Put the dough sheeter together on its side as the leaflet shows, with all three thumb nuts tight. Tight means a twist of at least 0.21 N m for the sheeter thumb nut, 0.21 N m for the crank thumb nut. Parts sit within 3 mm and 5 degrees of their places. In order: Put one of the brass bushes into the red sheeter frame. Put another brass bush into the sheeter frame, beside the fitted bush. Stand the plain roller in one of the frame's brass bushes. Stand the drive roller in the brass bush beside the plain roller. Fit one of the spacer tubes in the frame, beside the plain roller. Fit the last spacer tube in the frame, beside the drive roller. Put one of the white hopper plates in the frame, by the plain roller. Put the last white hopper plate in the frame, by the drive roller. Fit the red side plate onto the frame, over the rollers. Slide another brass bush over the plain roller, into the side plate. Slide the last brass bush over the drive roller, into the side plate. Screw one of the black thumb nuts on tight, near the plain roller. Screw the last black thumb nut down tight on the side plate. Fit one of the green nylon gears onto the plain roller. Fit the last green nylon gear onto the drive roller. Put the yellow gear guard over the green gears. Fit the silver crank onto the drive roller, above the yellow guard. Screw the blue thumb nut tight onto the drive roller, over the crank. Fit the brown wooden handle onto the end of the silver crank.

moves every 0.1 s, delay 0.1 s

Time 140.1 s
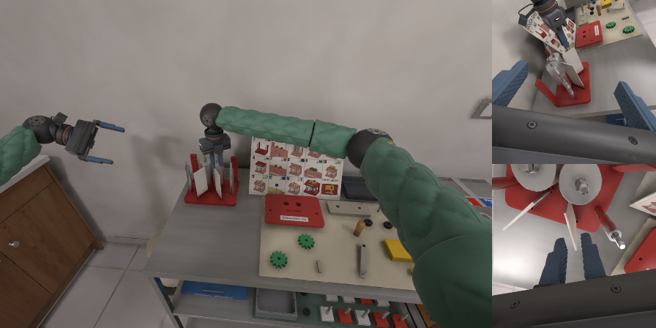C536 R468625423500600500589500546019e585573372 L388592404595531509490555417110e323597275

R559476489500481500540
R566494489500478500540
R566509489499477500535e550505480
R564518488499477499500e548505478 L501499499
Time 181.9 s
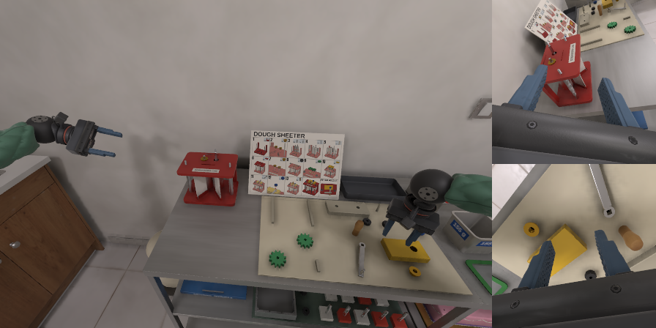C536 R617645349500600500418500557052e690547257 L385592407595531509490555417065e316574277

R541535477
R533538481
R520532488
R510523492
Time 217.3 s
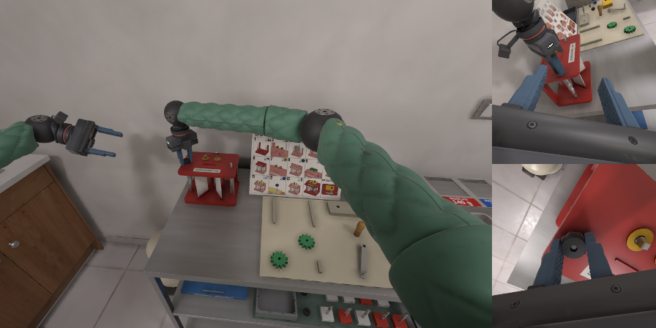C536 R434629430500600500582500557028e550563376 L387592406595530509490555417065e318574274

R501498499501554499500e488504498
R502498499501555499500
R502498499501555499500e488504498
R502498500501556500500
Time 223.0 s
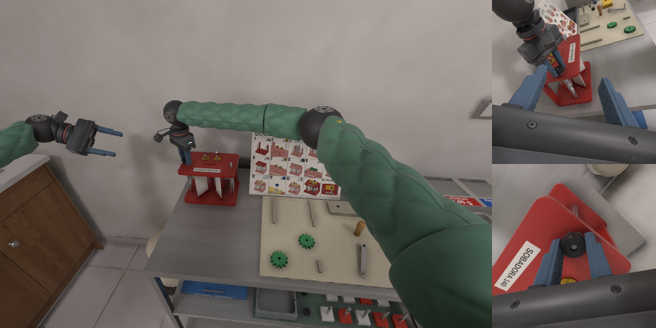C536 R434628431501600500433500574028e550561376 L387592406595530509490555417065e318574275

R502498499501556500500e487506499
R502498499501556500500
R502498499501554500500e488504499
R502498499501555500500
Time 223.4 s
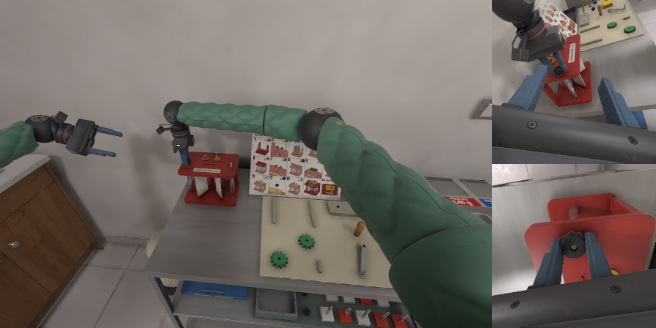C536 R434629430501600500507500600028e550563376 L387592406595530509490555417065e318574275

R502498499501555500500e488505499
R502497499501556500500
R502497499501555500500e489502499
R502497499501556500500
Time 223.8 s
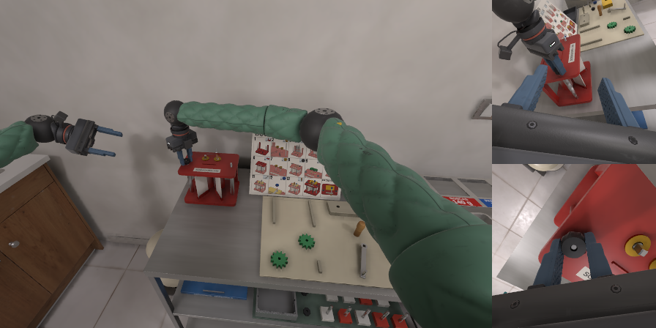C536 R434629430500600500575500566028e550563376 L387592406595530509490555417065e318574274

R502497499501555499500
R502497499501556499500e488506498
R502497499501555500500
R503497500501554500500e488504499
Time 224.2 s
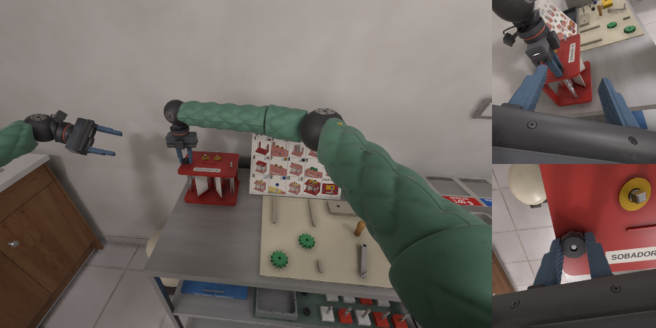C536 R434628430500600500600500491028e550563376 L387592406595530509490555417065e318573274

R503497500501555500500
R503497500501555500500
R502497500501555500500e486506499
R502497500501555500500
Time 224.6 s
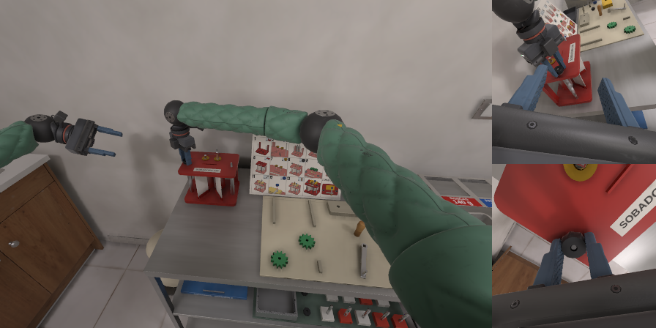C536 R434629430500600500564500423028e551564376 L387592406595530509490555417065e318574274

R502497500501548500514e487502499
R502497499501512499513
R502497499501471499500
R500499498500449500500e487502499
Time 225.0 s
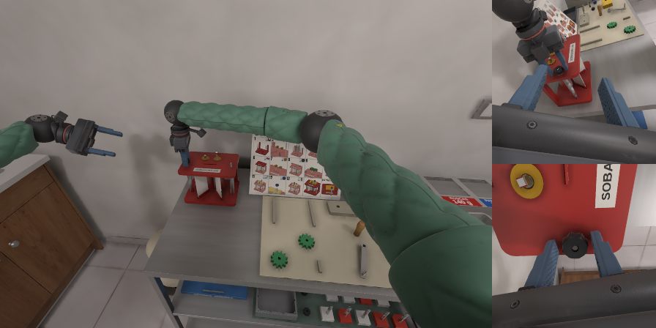C536 R435628431500600500515500401042e550564376 L387592406595530509490555417065e318574274

R501499499500444500500
R501498499500444500500
R502498499500445500500e489505499
R501498499499446500500
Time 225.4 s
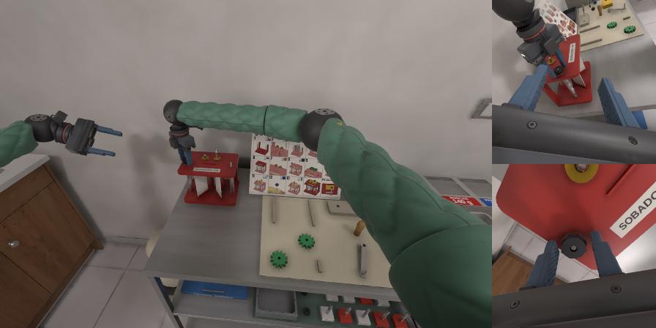C536 R434628431501600501579500438041e550563376 L387592406595530509490555417065e318574275

R501498499500445499500e486501499
R501499498500445499500
R501498499500445500500e489501499
R502499499499444500500
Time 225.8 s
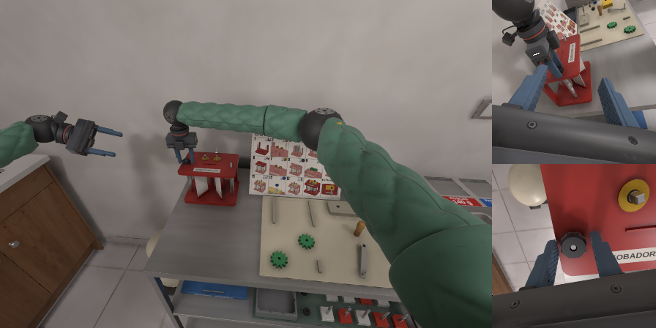C536 R434628431501600501599499512041e550562376 L387592406595530509490555417065e317574275

R502498499500445499500
R502498499500446499500e487503499
R501498499500444500500
R501498499499445500500e487503499
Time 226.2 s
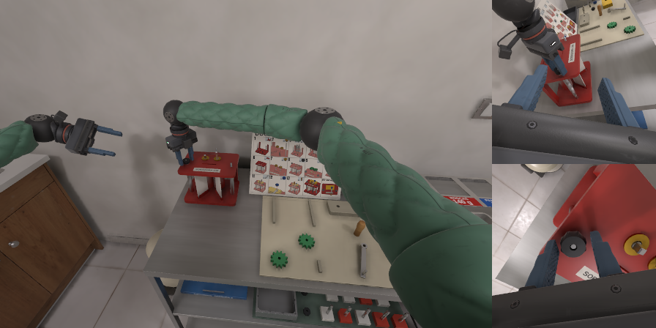C536 R434628430501600501561499579041e550562376 L387592406595530509490555417065e317574275

R501498499499445500500
R501498499500445500500e488502499
R502499499500444500500
R502498499500445499500
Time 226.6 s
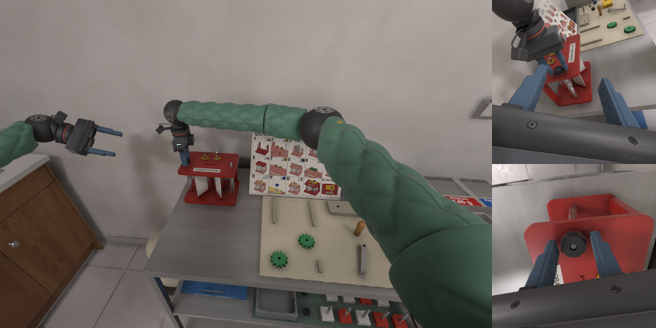C536 R434628431501600500486500599041e550561376 L387592406595530509490555417065e317574275

R501498499500446499500e486504499
R500498498500446500500
R501498499500445500500e488504499
R502499499499445500500
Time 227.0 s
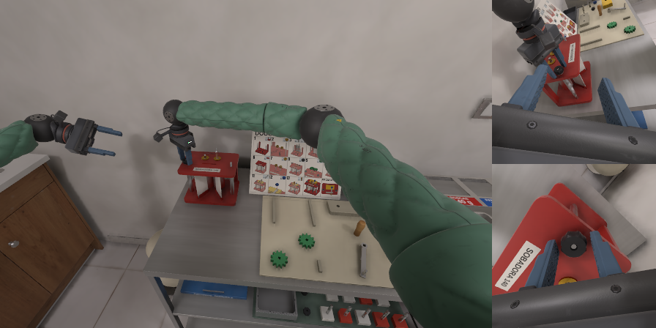C536 R434628431501600501420500560041e550560376 L387592406595530509490555417065e317573275

R502498499500445500500e489503499
R502499498500445500500
R501497499500444500500e489502499
R501498499499445500500
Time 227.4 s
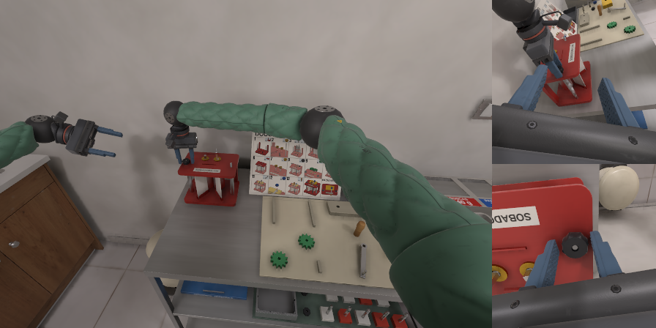C536 R434629431501600501401501485041e550561376 L387592406595530509490555417065e317574275

R501498499500449500500
R502499498500467500500
hold
R501498499
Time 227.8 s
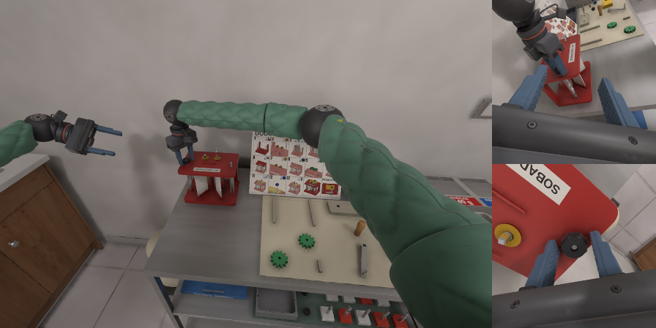C536 R434628430500600501432501426041e550560376 L387592406595530509490555417065e318573275

R501498499500500500475
R501498499
hold
hold
